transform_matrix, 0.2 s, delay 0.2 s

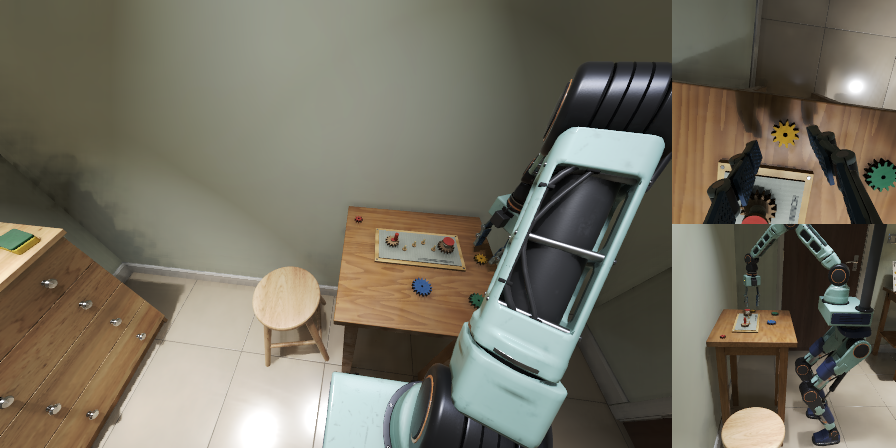R 502 -254 59, 1 0 -100, -92 -39 -1, 59. Base. Camera -2 145 667, 67 9 -74, 13 -99 0
matrix: 0.390 -0.921 0.008 0.502 -0.921 -0.390 -0.005 -0.254 0.008 -0.006 -1.000 0.059; gripper: 0.059
base: 0.000 0.000 0.000

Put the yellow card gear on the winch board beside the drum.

matrix: 0.391 -0.921 0.008 0.502 -0.921 -0.391 -0.004 -0.254 0.007 -0.006 -1.000 0.048; gripper: 0.055
